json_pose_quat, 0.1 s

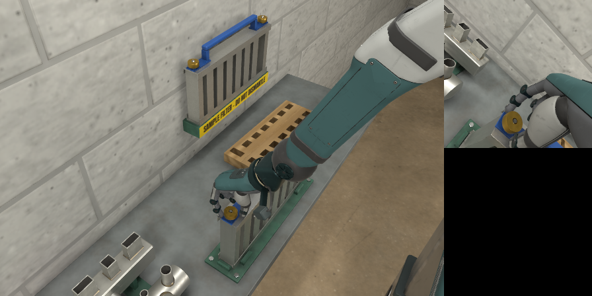R 71 -486 199, 0 1 -100, 0 -100 -1, 12, tips 1 28 125, 30 66 126, 6 45 69. Base. Camera 500 -213 844, -61 -42 -67, -58 82 0
{"arm": {"position": [0.071, -0.486, 0.199], "rotation": [0.003, -1.000, 0.002, 0.002], "gripper": 0.012, "thumb": [0.001, 0.028, 0.125], "index": [0.030, 0.066, 0.126], "middle": [0.006, 0.045, 0.069]}, "base": [0.000, 0.000, 0.000]}

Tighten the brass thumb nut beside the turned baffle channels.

{"arm": {"position": [0.071, -0.487, 0.199], "rotation": [0.003, -1.000, 0.001, 0.002], "gripper": 0.000, "thumb": [0.004, 0.040, 0.124], "index": [0.028, 0.055, 0.124], "middle": [0.006, 0.045, 0.068]}}
